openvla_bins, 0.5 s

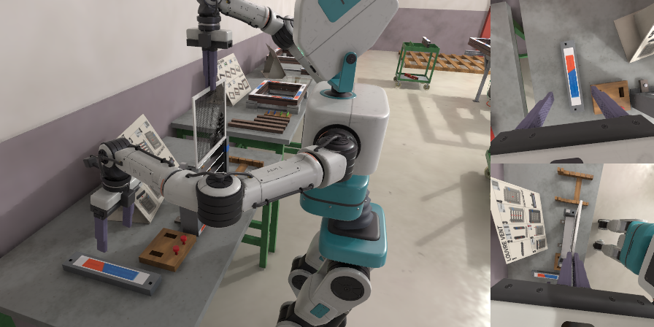R -109 -246 1050, -2 88 47, 95 17 -26, 4. L -350 190 897, -21 83 51, 30 -44 84, 95. Base. Camera 772, 2 -88 -47

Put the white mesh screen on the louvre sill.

129 134 131 128 128 128 0 128 128 128 128 128 128 189 128 128 128
